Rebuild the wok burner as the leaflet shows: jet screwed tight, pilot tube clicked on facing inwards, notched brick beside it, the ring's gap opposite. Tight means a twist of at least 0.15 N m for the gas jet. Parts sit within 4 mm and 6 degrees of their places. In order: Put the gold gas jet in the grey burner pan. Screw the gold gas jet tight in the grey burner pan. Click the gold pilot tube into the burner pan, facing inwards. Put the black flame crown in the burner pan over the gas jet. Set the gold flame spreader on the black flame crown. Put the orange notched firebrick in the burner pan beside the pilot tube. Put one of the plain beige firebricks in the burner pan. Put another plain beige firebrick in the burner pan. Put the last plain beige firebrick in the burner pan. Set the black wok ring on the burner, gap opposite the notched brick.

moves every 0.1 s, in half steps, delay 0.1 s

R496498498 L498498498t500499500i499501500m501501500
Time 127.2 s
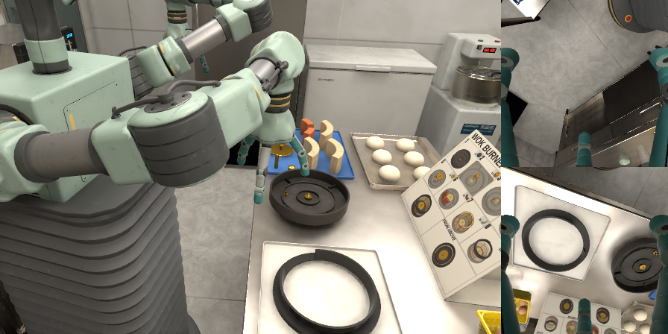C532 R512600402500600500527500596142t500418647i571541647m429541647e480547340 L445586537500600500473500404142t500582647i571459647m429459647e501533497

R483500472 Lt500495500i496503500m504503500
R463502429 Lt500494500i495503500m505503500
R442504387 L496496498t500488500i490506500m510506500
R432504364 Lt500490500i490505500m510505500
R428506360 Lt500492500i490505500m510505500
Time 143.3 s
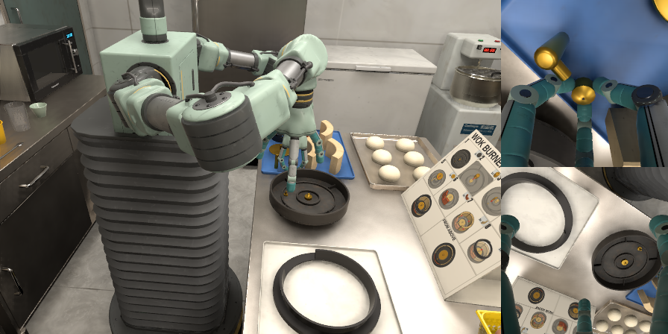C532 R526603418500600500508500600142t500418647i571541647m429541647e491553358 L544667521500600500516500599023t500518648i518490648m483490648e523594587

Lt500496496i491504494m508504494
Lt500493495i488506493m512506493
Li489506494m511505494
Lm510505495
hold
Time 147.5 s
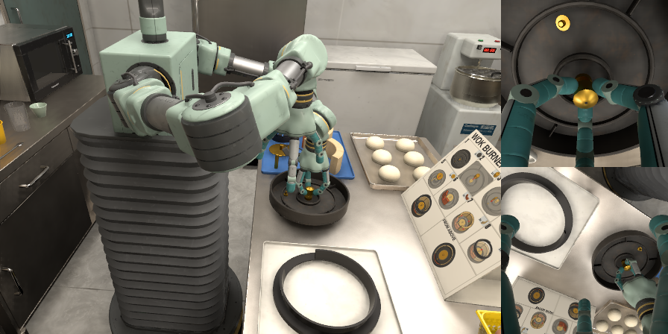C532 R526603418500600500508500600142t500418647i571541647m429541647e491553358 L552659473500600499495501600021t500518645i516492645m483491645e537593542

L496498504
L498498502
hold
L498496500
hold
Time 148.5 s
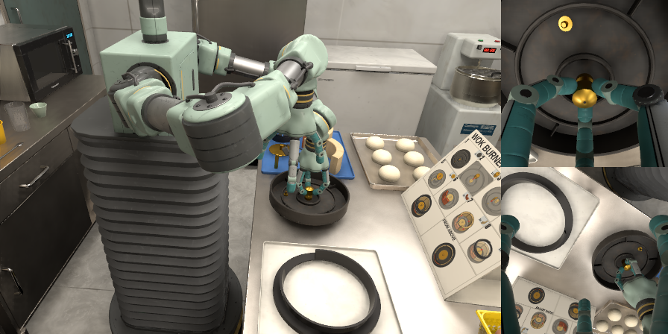C532 R526603418500600500508500600142t500418647i571541647m429541647e491553358 L551659473500600499495501600021t500518645i516491645m483491645e537593542

L498504502
L498504502
L498504502
L498504502
L498504502
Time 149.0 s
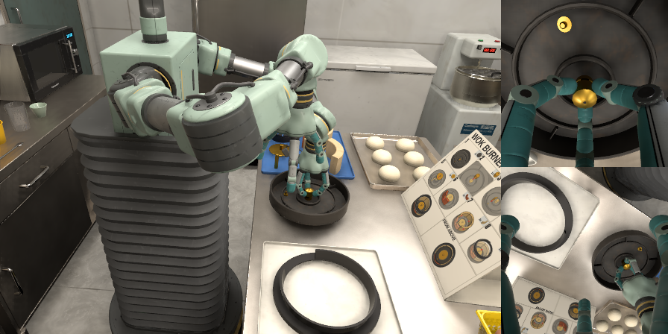C532 R526603418500600500508500600142t500418647i571541647m429541647e491553358 L551660473500600499495501600021t500518645i516491645m483491645e536594542

L498504502
L498504502502498500500
L498504502
L498506502
hold
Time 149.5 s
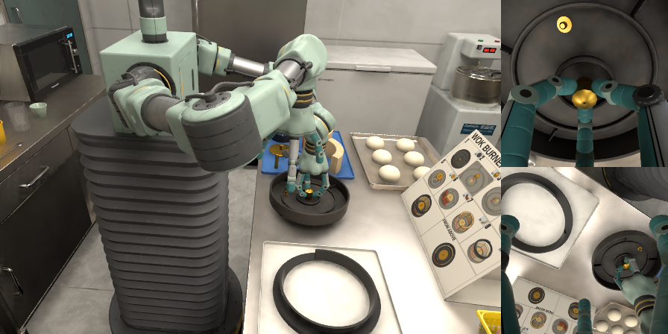C532 R525603418500600500508500600142t500418647i571541647m429541647e491553358 L551661473500600500494500600021t500518645i516491645m483491645e536594541

hold
L498502502
L498502502502500500500
hold
L498498502500500500500
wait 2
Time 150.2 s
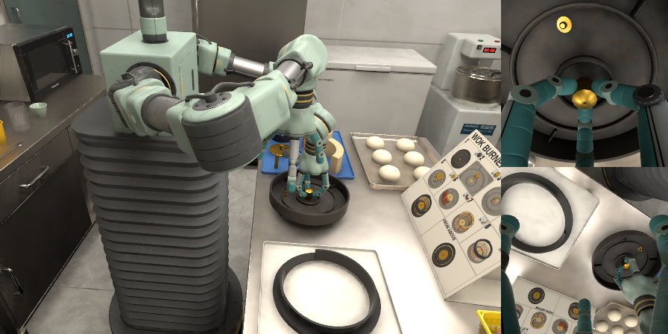C532 R526603418500600500508500600142t500418647i571541647m429541647e491553358 L551661473500600501495499600021t500518645i516491645m483491645e536594541

L498498502
hold
L498498502500502500500t499493497i491503497m511506496
L498498502500536500500t499492496i489504496m512507495
L498498502500580500500
L498498502500618500500i489505495m513507494
